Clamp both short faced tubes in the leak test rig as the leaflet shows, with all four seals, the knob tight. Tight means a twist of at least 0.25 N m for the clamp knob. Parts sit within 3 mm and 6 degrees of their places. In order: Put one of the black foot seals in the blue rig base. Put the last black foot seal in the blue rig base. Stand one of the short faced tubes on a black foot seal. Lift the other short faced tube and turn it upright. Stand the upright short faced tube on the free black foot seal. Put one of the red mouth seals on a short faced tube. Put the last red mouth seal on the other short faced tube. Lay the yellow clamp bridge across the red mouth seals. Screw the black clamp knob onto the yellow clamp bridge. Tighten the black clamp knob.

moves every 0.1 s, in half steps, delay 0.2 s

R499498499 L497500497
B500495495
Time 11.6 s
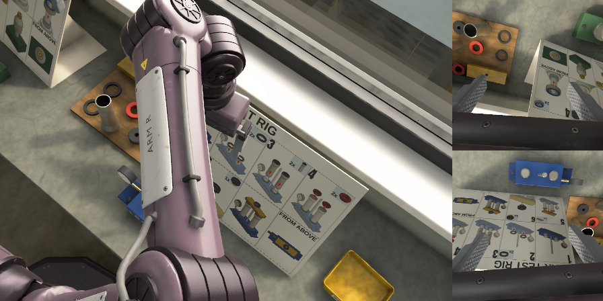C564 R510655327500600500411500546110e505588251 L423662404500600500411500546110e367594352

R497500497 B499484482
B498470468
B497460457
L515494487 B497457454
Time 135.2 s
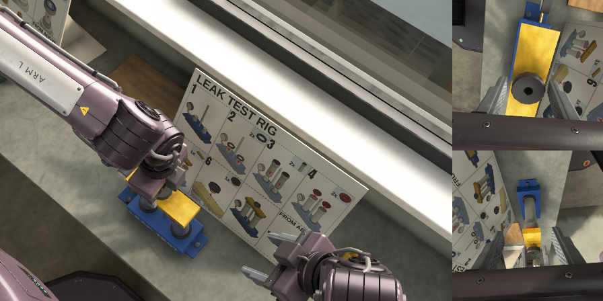C564 R536678283454581537438500422064e537628187 L491693316499600500542501591055e423604342

L497500497500420500500
L499500499500444500500
L499500501500470500500
hold
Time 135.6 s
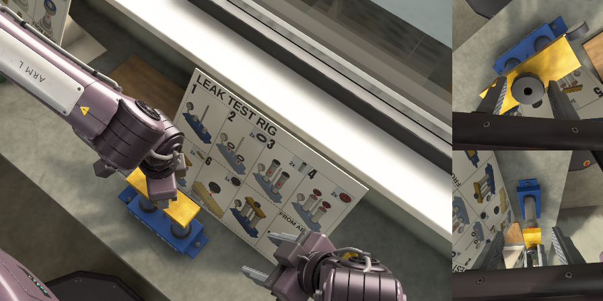C564 R536678283454581537438500422064e537628187 L491693316499600499469500595055e423606343

L496498499
L496498499501500499500
hold
hold
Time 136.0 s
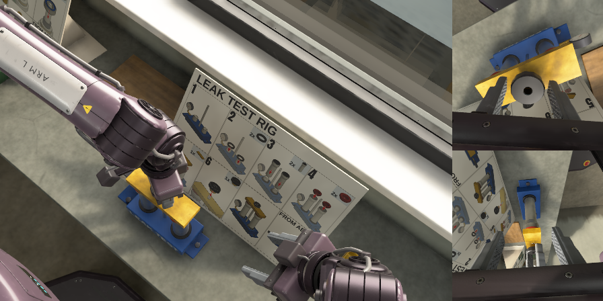C564 R536678284454581537438500422064e537628187 L491693316499600499462500592055e423606344

L497498500500500500460
L497498500500500500460
L496500499500500500460
hold
L496500499499500499460
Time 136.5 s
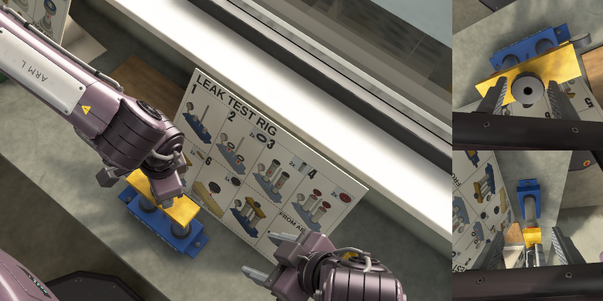C564 R536678283454581537438500422064e537628187 L491693316500600500461500592055e423606344

L496500499500500500490
L496500499500500500490
L496498499499500499490
hold
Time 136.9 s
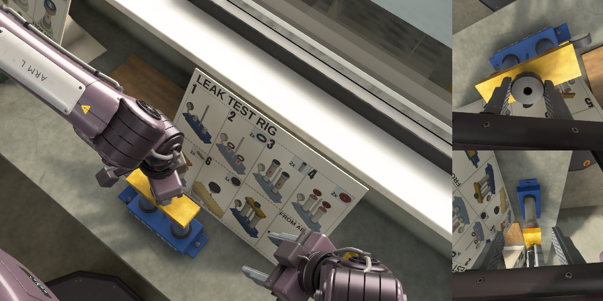C564 R536678283454581537438500422064e537628187 L491693316500600500461500592043e423606344

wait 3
L496500499500520500500
L496500499500544500500e501488490
L496500499500568500500
L496500499500586500500
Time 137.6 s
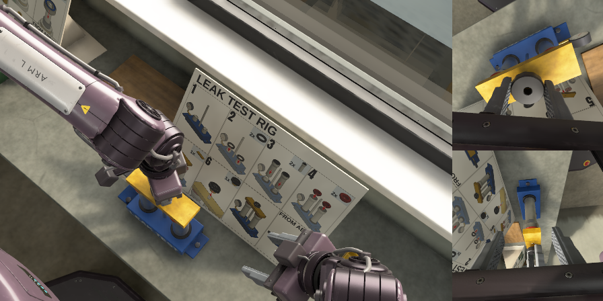C564 R536678283454581537438500422064e537628187 L491693316500600500467500594043e423606344

L496500499499592501500e498480479
L496498499499594501500
L496498499500596500500
L496498499500594500500e498478479
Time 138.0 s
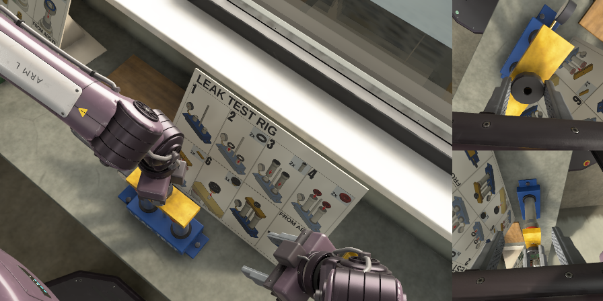C564 R536678283454581537438500422064e537628187 L492693316500600500534500594043e422600339

L496498499500594500500
L496498499500594500500
L496498499500594500500e500480475
L496498499500596500500
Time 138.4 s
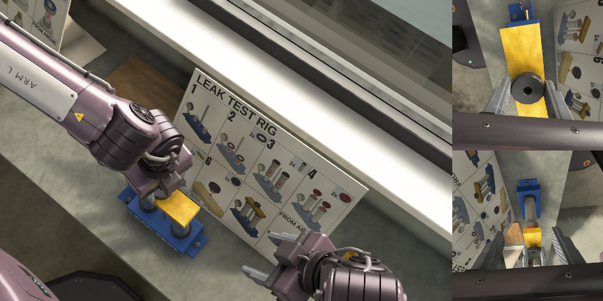C564 R536678284454581537438500422064e537628187 L492693316500600500583500556043e421597336

L496498499500594500500
L496498499500594500500e501482470
L496498499500594500500
L496498499500594500500
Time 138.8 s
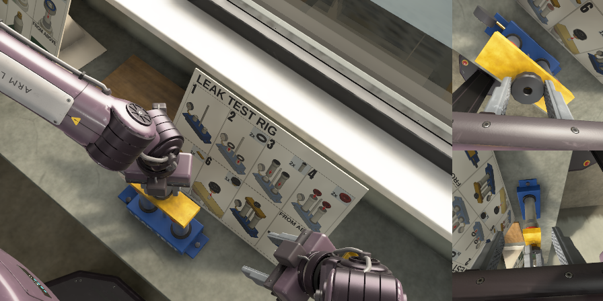C564 R536678283454581537438500422064e537628187 L492693316500600500599500487043e420592331

L496498499500596500500
L496498499500596500500e503484463
L496498499500594500500
L496498499500594500500e506496486
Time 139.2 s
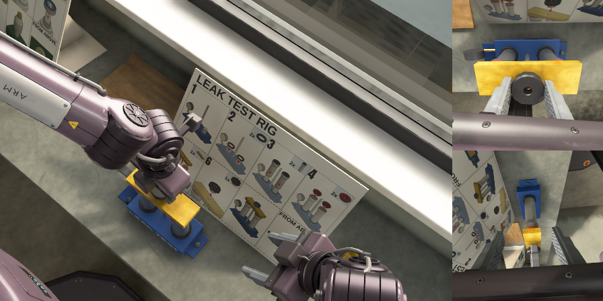C564 R536678283454581537438500422064e537628187 L491693316500600500566500425043e419589325

L496498499500594500500e506504503
L496498499500594500500e506502500
L496498499500594500500e507502499
L496498499500594500500e504504504
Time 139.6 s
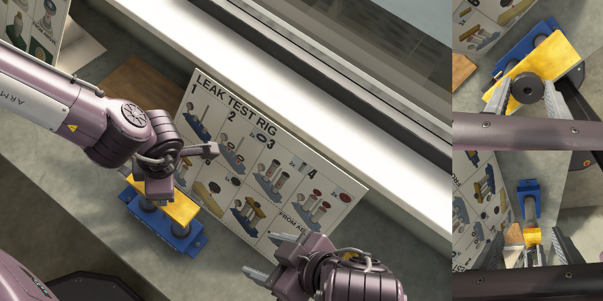C564 R536678283454581537438500422064e537628187 L491693316500600500500500400043e419587321

L496498499500594500500e504504501
L494498500500594500500e504502499
L494498500500596500500e504502499
L494498500500594500500e506502500
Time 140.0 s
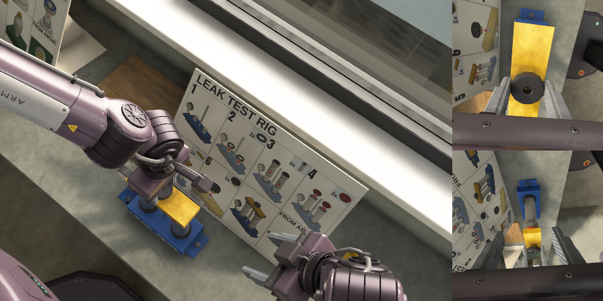C564 R536678283454581537438500422064e537628187 L491693316500600500434500425043e419587321

L496498499500594500500e506502500
L496498499500594500500e506502500
L496498499500594500500e504500496
L496498499500592500500
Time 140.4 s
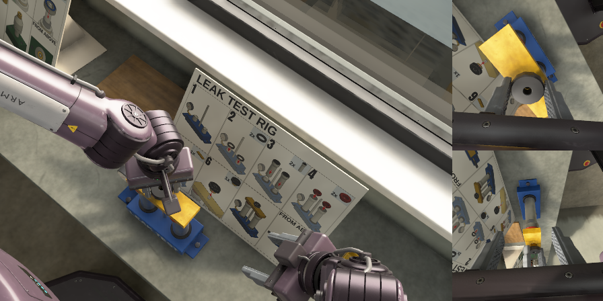C564 R536678283454581537438500422064e537628187 L491693316500600500401500487043e419586321

L496498499500574500500
L496498499500552500500
L496498499500528500500
L496498499500510500500
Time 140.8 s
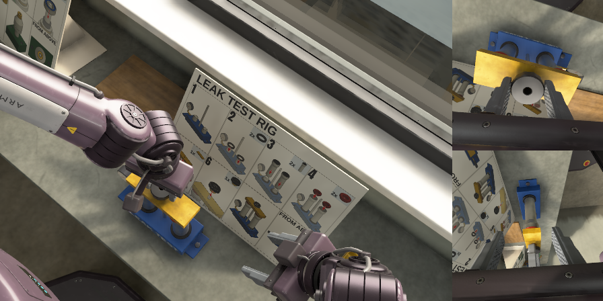C564 R536678283454581537438500422064e537628187 L491693316500600500413500550043e419585318

hold
hold
L496498499500498500515
L496498499500498500512
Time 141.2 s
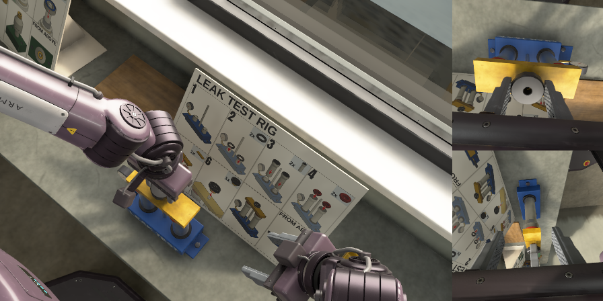C564 R536678283454581537438500422064e537628187 L491693316500600500421500561043e419585317

hold
hold
hold
hold
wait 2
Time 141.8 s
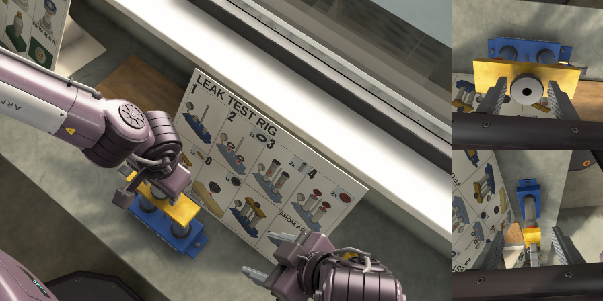C564 R536677283454581537438500422064e537628187 L491693316500600500420500561055e419585317

L497498500500480500500
L497498500500454500500
L497500500499428499500
L497500500500410500500
L497498500500402500500
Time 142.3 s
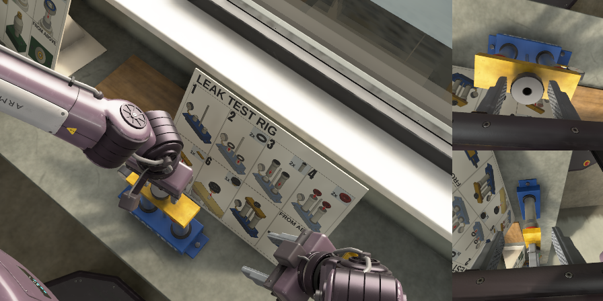C564 R536678283454581537438500422064e537628187 L491693316499600500411500546055e419586318

L499498499501400499500
L499500499501400499500
L497500500500400500500
L497498500500400500500
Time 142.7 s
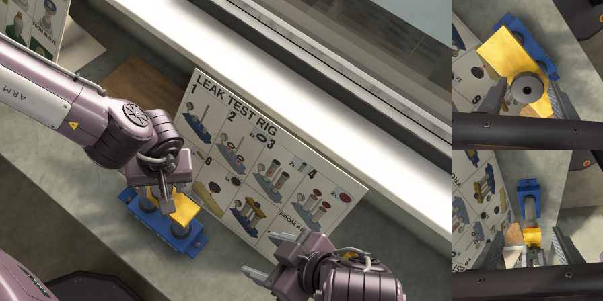C564 R536678284454581537438500422064e537628187 L491693316500600500403500476055e419589326

L497498500500398500500e509520523
L497500500500398500500
L496500499500400500500
L496498499500400500500
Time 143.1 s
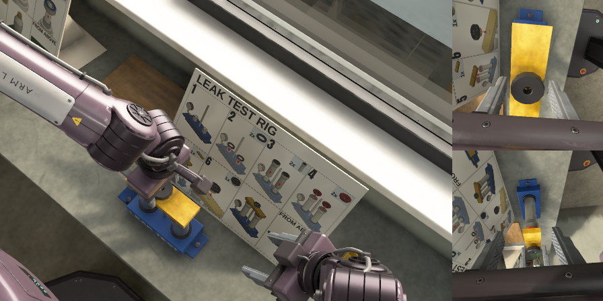C564 R536678283454581537438500422064e537628187 L491693316500600500455500410055e421595334

L496498499500400500500
L497498500500400500500e510520516
L499498499500400500500
L497498497501400501500
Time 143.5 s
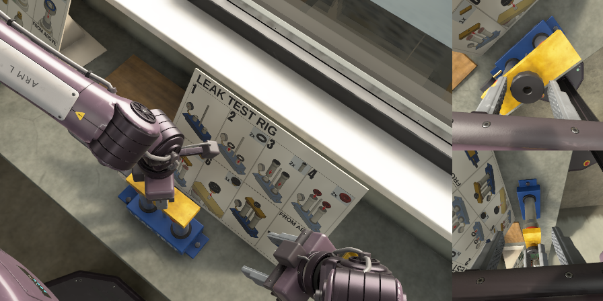C564 R536678283454581537438500422064e537628187 L491693316500600500521500402055e421599338

L496500499501400501500
L496500501500400500500e506518511
L496500501500398500500e501504501
L496500499500398500500
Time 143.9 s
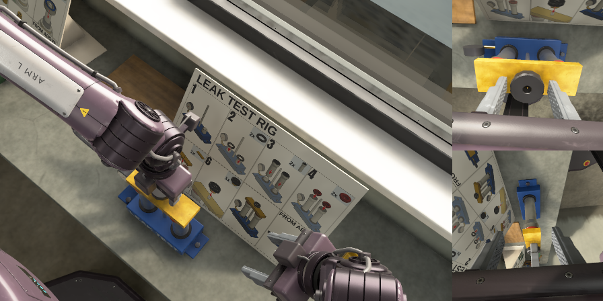C564 R536678283454581537438500422064e537628187 L491693316500600500583501444055e423604342

L494500497501400499500e504502499
L497500500500400500500e503500497
L497498500500400500500e506498494
L497500500500400500500e506502500
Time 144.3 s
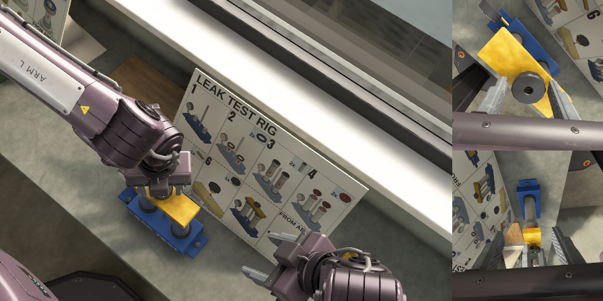C564 R536678283454581537438500422064e537628187 L491694316500600500599500517055e423605343

L497498500500400500500e504498496
L497498500500398500500e504502499
L497498500500398500500e503500494
L497498500500400500500e503504500
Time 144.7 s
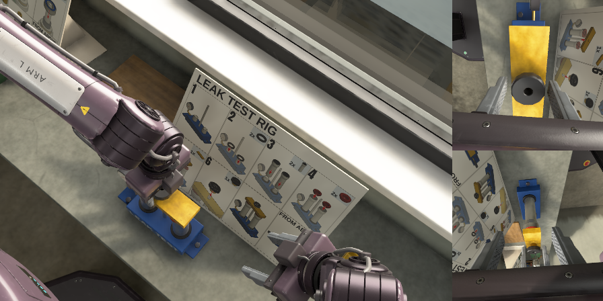C564 R536678283454581537438500422064e537628187 L491694316500600500559500581055e423604343

L496498499500404500500
L497498497500420500500e506510506
L497500500500442500500e501494493
L497498500500470500500
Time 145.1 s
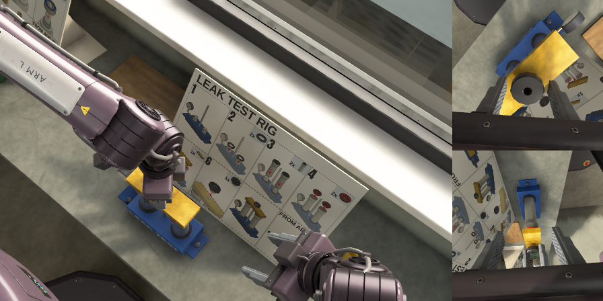C564 R536677283454581537438500422064e537628187 L491693316499600500488500599055e423606344

hold
hold
hold
L497500500500500500460
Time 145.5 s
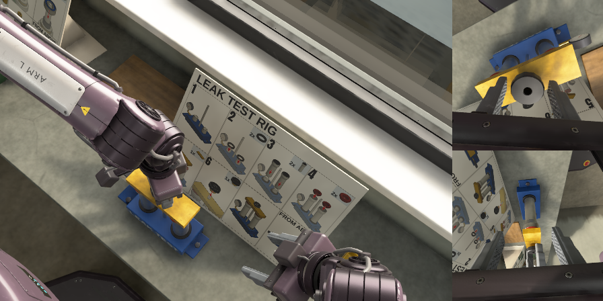C564 R536678283454581537438500422064e537628187 L491693316499600500462500592055e423605343

L497500500500500500460
L496498499500500500460
hold
hold
L497500500501500499460
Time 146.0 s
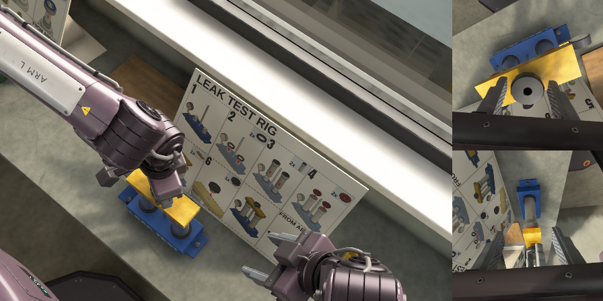C564 R536678283454581537438500422064e537628187 L491693316499600500461500592047e423605343

L497500500501500499490
L497500500500500500490
L497500500500500500490
hold
hold
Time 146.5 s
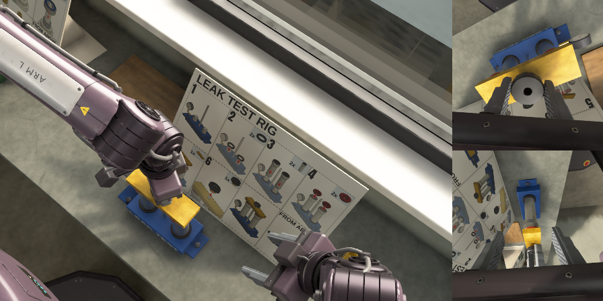C564 R536678283454581537438500422064e537628187 L491693316499600500461500592043e423605343

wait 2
L497500500500520500500
L497500500500544500500e501488490
L497500500500566500500
L499500499500584500500
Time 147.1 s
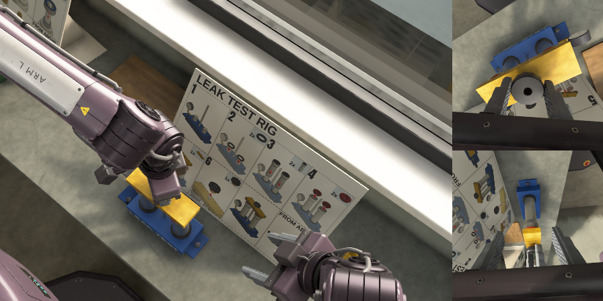C564 R536678283454581537438500422064e537628187 L491693316499600500472500596043e423605343

L499500499500594500500e497478480
L499500499499596499500
L497500497500594500500
L497500497500594500500e497480477
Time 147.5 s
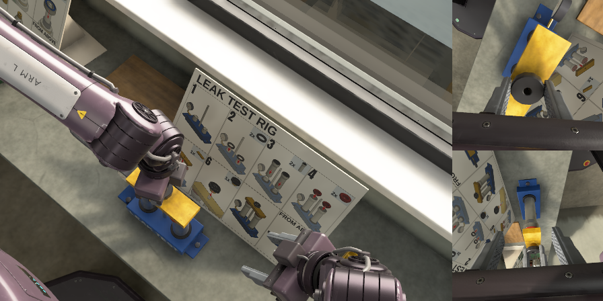C564 R536678284454581537438500422064e537628187 L491693316500600500543500590043e422599338

L497500497500594500500
L497500497500596500500e500480475
L497500497500594500500
L497500497500594500500e501482473
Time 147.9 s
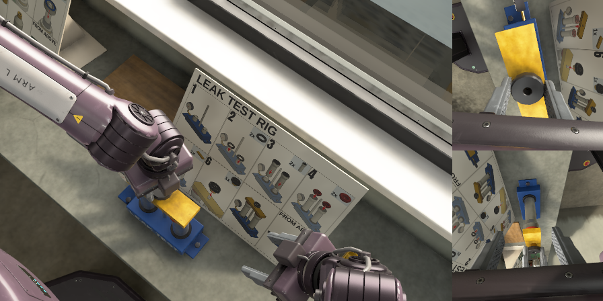C564 R536678284454581537438500422064e537628187 L491693316500600501592500540043e421595333

L497500497499596501500
L496502496500596500500
L496502496500594500500e503482469
L494502497499594501500
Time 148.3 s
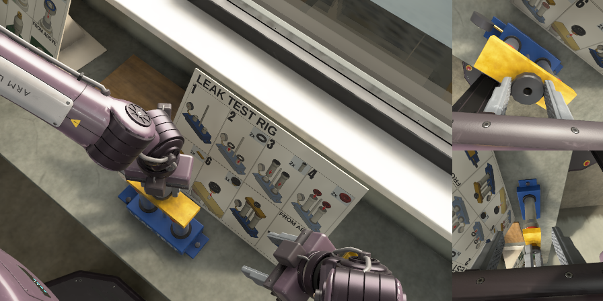C564 R536678283454581537438500422064e537628187 L492693316500600501598500478043e420591329

L494502497500594500500
L494500497500594500500
L494500497499596501500e506496483
L496500499500596500500e507504499
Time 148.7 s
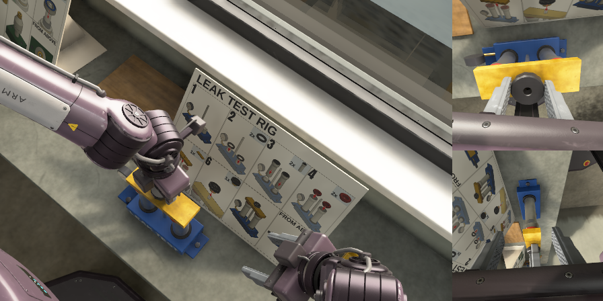C564 R536678283454581537438500422064e537628187 L492694316501600501559500419043e419587323

L496500499500594500500e506504500
L494500497500594500500e506502497
L494500497500594500500e506502500
L494500500500594500500e506502500
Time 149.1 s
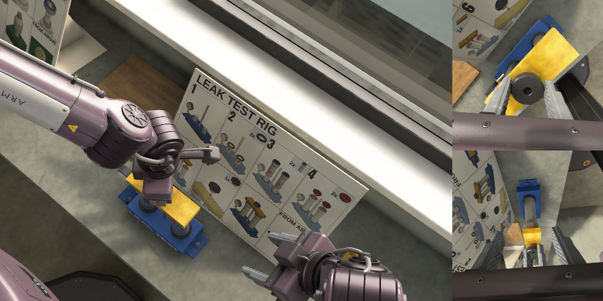C564 R536678283454581537438500422064e537628187 L492694316501600500491500400043e419587321

L494500500500594500500e506504500
L494500500500594500500e507504501
L494500500500594500500e506504500
L494500500500594500500e506504500
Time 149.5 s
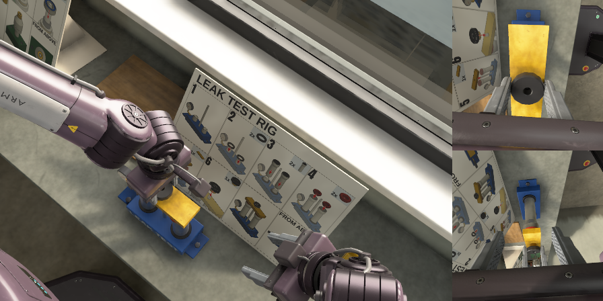C564 R536678283454581537438500422064e537628187 L491694316500600500428500431043e419587321

L494500500500594500500e506504503
L496500501500594500500e506502497
L496500501500594500500e506502497
L496500501500592500500
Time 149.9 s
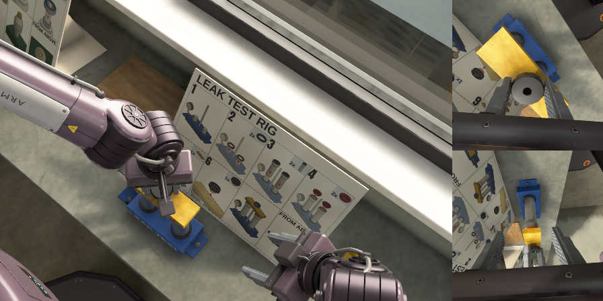C564 R536678283454581537438500422064e537628187 L491694316500600499400500496043e419587321

L496500501500574500500
L497500500500552500500
L497500500500528500500
L497500500500510500500
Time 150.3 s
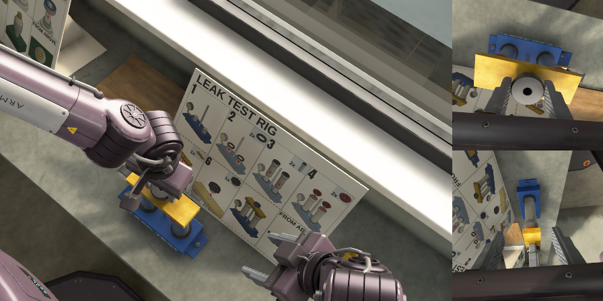C564 R536678283454581537438500422064e537628187 L491694316500600499416500554043e419586318

hold
hold
L497500500500500500514
L497500500500500500512
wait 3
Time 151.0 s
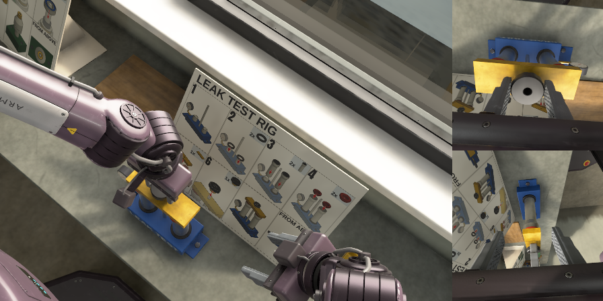C564 R536678283454581537438500422064e537628187 L491694316500600499421500561043e419585317

hold
hold
hold
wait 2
L497498500501478499500
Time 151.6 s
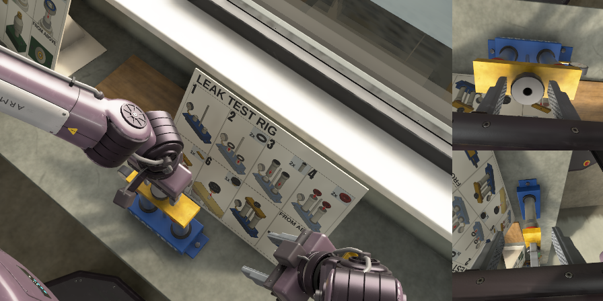C564 R536678283454581537438500422064e537628187 L491694316499600499421500561055e419585317

L497498500501454499500
L497500500500428500500
L497500500500410500500
L497500500500402500500
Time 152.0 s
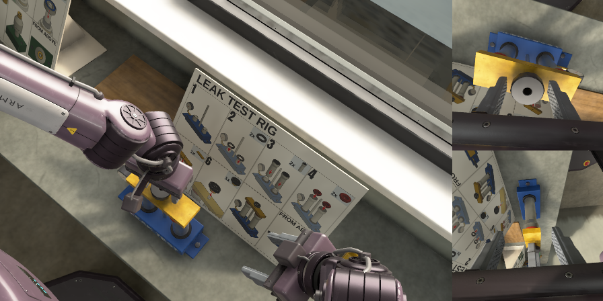C564 R536678283454581537438500422064e537628187 L491694316500600500408500540055e419586319

L497498500500400500500
L497498500500398500500
L497498500501398499500
L496500499501400499500
